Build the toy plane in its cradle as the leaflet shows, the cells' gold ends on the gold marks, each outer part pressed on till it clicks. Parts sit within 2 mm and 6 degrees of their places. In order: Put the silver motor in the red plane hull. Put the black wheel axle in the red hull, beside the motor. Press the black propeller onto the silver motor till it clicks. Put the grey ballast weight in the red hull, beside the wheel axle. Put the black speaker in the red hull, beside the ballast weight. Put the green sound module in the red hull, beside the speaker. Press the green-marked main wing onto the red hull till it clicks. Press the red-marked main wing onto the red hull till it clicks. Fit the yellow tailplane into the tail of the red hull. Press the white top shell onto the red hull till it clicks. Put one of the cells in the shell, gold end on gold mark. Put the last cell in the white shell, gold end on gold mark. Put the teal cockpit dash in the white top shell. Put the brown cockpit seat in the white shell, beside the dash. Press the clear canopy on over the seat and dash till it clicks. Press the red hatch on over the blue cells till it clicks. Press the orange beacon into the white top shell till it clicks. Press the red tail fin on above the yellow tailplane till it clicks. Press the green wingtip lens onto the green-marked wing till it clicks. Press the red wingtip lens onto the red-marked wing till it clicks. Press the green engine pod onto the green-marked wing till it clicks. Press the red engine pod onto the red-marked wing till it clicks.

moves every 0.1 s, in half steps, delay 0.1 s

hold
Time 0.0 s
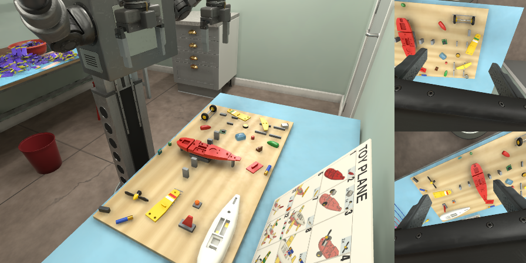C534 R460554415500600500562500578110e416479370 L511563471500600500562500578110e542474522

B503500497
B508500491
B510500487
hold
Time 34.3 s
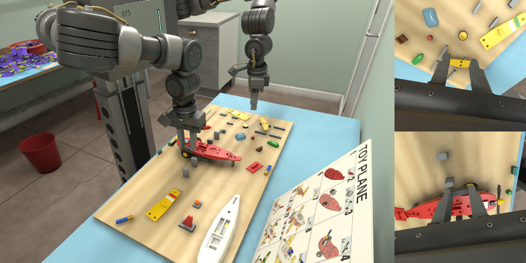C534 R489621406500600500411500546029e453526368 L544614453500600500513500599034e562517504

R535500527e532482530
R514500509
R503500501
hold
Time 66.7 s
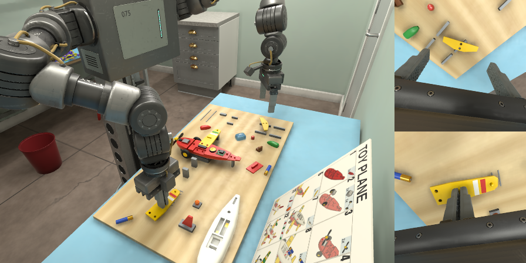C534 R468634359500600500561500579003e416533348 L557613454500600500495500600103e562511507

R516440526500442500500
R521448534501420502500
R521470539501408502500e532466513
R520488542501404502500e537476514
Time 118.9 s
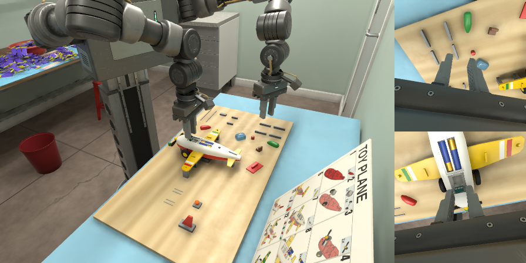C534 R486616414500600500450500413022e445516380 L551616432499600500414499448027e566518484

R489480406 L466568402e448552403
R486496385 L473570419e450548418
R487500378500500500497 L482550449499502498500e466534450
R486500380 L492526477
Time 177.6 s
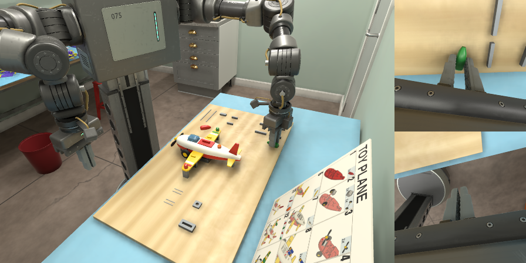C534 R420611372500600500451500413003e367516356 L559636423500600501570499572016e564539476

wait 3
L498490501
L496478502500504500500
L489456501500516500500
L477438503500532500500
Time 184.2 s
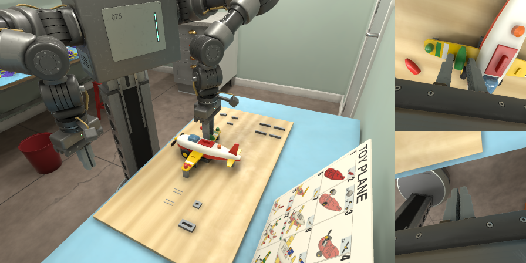C534 R420611372500600500451500413003e367516357 L501624424500600499453499412024e541518455

L495478537500474500504
L494504574500450500500
L494528608502426499500e529524516
L492540617503418501500e524536512
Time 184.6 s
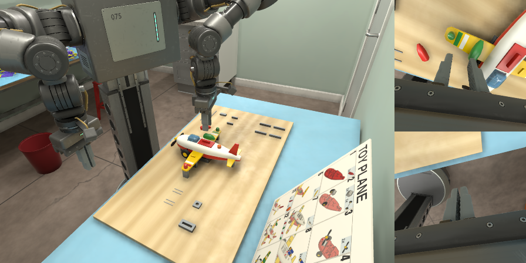C534 R420611372500600500451500413003e367516357 L500623438501600499485499401028e545518458

L491540602503430501500
L491532568500452500500
L496520534500476500500
L498510510
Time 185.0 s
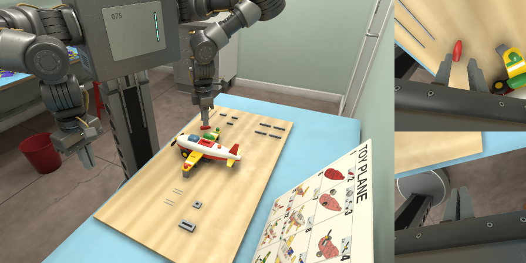C534 R420611372500600500451500413003e367516357 L498630453500600500521499402028e548525459

hold
hold
L498502501
L498506501500504500500
L498514501502508499500
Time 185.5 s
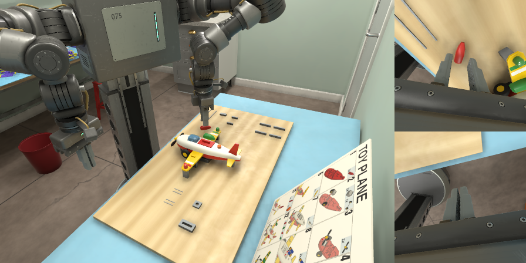C534 R420611372500600500451500413003e367516356 L498631454500600500521500402028e548526459

L501522502502508499500
L501526502
L501520502
L498512501
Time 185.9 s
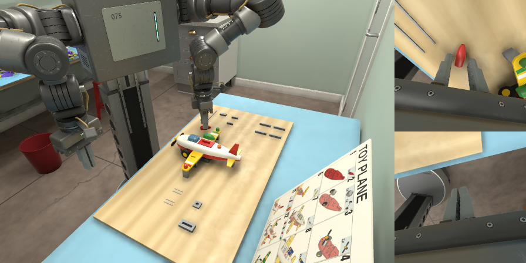C534 R420611372500600500451500413003e367516356 L498635454501600501517501401028e547531458

L500504500498500501500
L500502500
hold
L500500500500500500481
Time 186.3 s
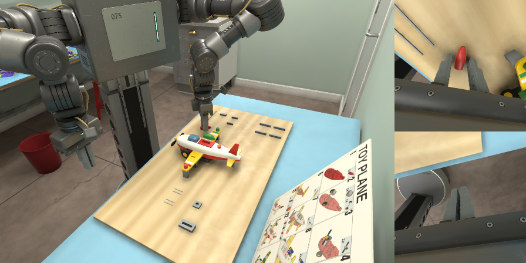C534 R420611372500600500451500413003e367516356 L498636454500600500517500401028e548532458

hold
hold
hold
hold
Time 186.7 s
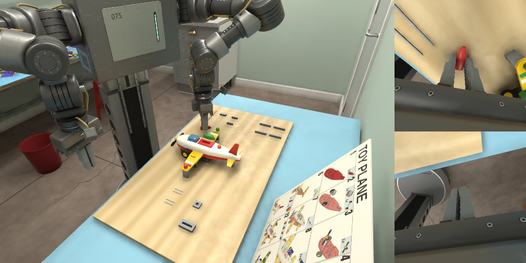C534 R420611372500600500451500413003e367516356 L498636454500600500517500401016e548532458

hold
L500492500
L499480498500502500500
L494456480500508500500
L488434456500516500500
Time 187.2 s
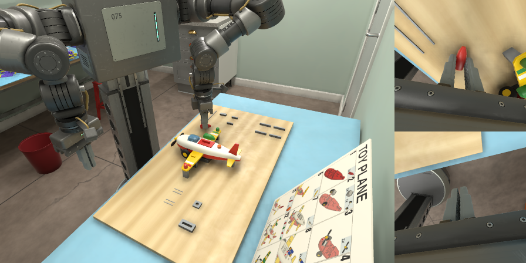C534 R420611372500600500451500413003e367516356 L498632452500600500515500401016e547528458

L478420421502528499500e466418487
L472420392502540499500e448422478
L467438375500546500500e439444471
L469460365498546501500e433470463
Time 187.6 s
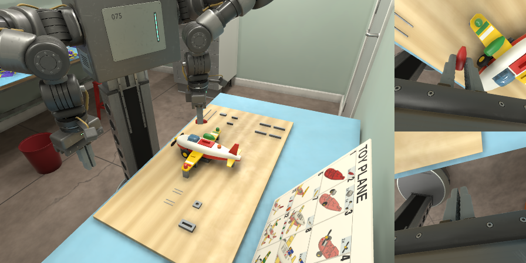C534 R420611372500600500451500413003e367516357 L493617432501600501489501401016e538513454

L474484366498546501500
L477500372498546501500
L481522392498538501500
L488536418499530498500
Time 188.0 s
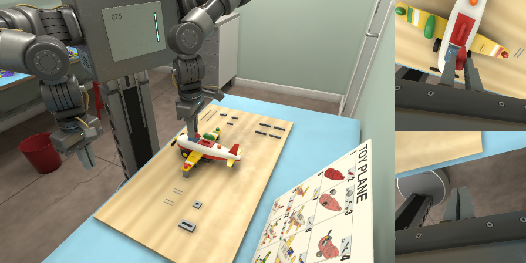C534 R420611372500600500451500413003e367516357 L487616406500600501459501409016e523514445

L494540451497518499500
L497534481
L502522499
L502508504500500500500
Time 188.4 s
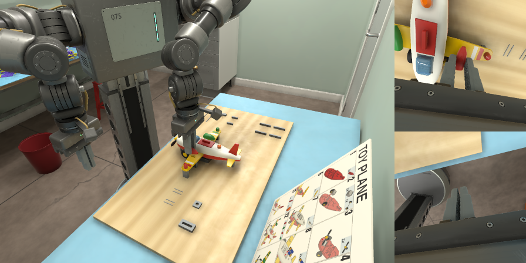C534 R420611372500600500451500413003e367516357 L486622399500600500451500413016e518520442

hold
hold
L502506499
L503510501
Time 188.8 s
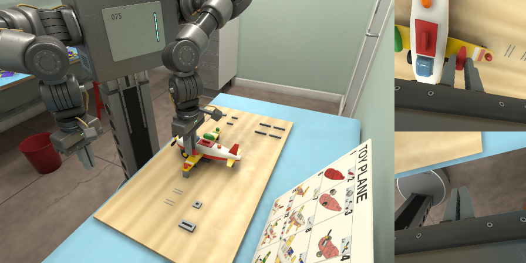C534 R420611372500600500451500413003e367516357 L487623399500600500451500413016e518520441

L503510501497500499500
L503508501
hold
hold
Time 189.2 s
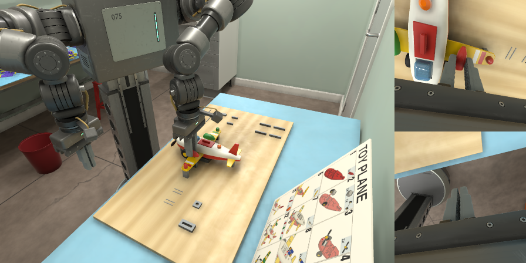C534 R420611372500600500451500413003e367516357 L487624399501600499451499413016e519521441

hold
L500502500
L498504501501502502500
L498506501
L500506500
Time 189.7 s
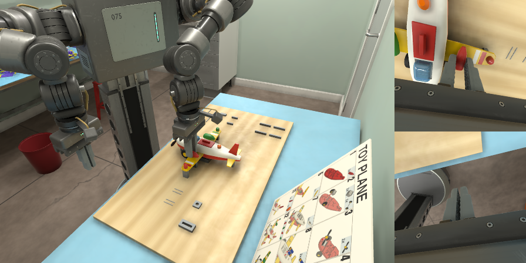C534 R420611372500600500451500413003e367516357 L487625400500600500451500413016e519522441

L500506500
L500506500
L500506500
L500508500
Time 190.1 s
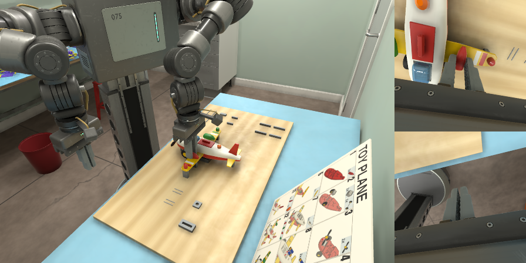C534 R420611372500600500451500413003e367516357 L487626400500600500451500413016e519523441

L500508500
hold
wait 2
L500504500502500499514
L500500500502500499508
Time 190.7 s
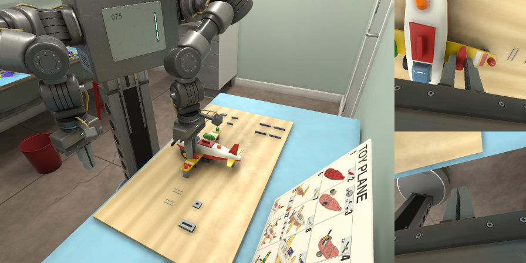C534 R420611372500600500451500413003e367516357 L487627400500600500451500413016e519523441

L500480500
L502450504
L511416521
L527400547
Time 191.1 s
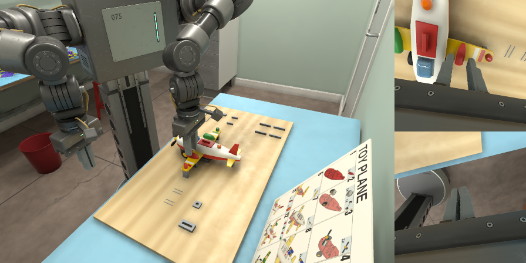C534 R420611372500600500451500413003e367516357 L488617401500600500451500413024e521516443

L550426580e572430559
L568466606e590452570
L577490620
L578498621
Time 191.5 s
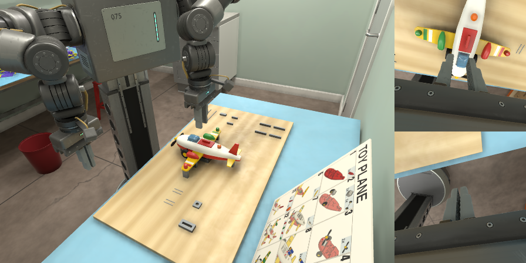C534 R420611372500600500451500413003e367516357 L500607420500600499451500413024e538505457

L577502622
L577502620e583492592
L578502617e575492598
L575502607
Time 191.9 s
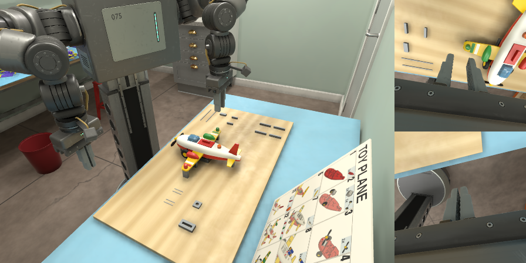C534 R420611372500600500451500413003e367516357 L516607445500600499451500413024e556503477

L552502576
L528500544
L510500515504500498500
hold
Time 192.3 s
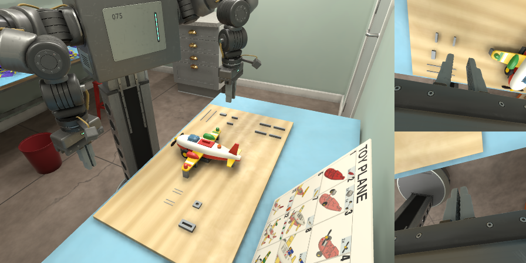C534 R420610372500600500451500413003e367516357 L524608456500600500451500413024e563504488

hold
hold
hold
hold
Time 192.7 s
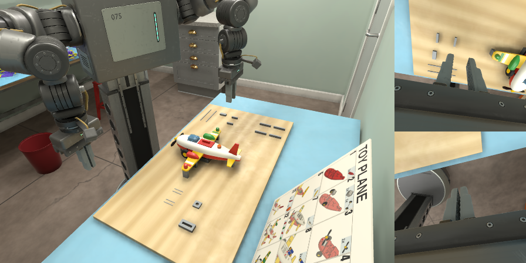C534 R420611372500600500451500413003e367516357 L524608456501600501451501413024e562503487

R500500500500500500540 L498500501500500500540
R500500500500500500540 L498498501500500500540
R500500500500500500540 L500498500500500500540
R500500500500500500540 L500500500500500500540
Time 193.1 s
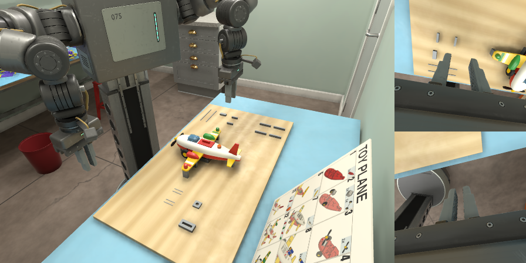C534 R420611372500600500451500413026e367516357 L523607456501600501451501413047e562503487

R500500500500500500540 L500500500500500500540
R500500500500500500540 L500500500500500500540
R500500500500500500540 L500500500500500500534
R500500500500500500540
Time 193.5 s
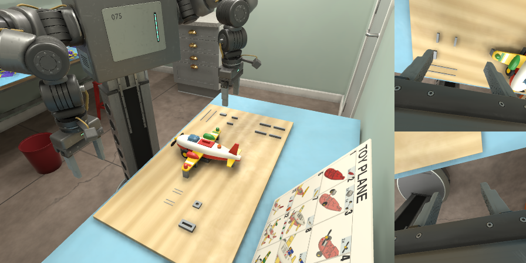C534 R420611372500600500451500413084e367516357 L523607456501600501451501413105e562503487

hold
hold
hold
hold
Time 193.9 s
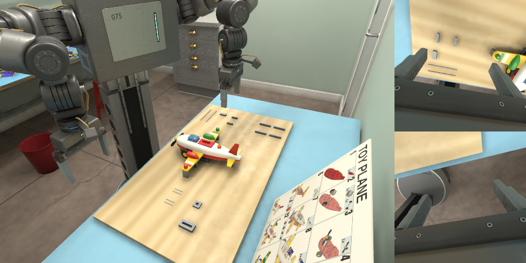C534 R420611372500600500451500413110e367516357 L523608456501600501451501413110e562503487

hold
hold
hold
hold
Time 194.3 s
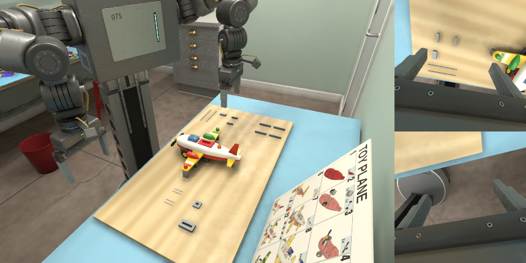C534 R420611372500600500451500413110e367516357 L523608456501600501451501413110e562503487

hold
hold
hold
hold
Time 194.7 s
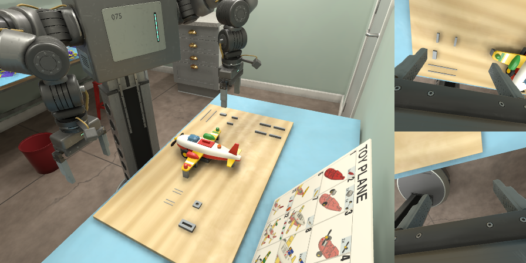C534 R420611372500600500451500413110e367516357 L523608456501600501451501413110e562503487

done
